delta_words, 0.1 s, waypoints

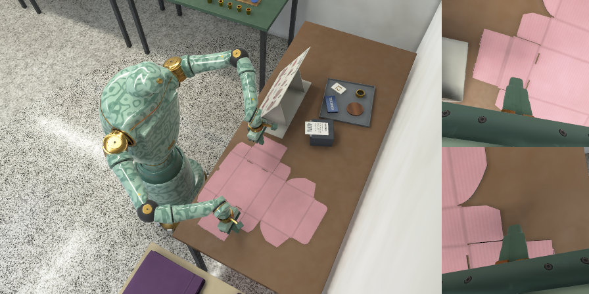R -55 1671 577, 29 94 -16, -48 0 -88, 0. L 77 1562 972, 19 98 -6, -49 4 -87, 0. Base. Camera 1715, -6 85 52, 100 7 0

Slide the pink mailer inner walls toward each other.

R right 1 down 1 tipright 1 L right 71 down 43 near 9 B500500500
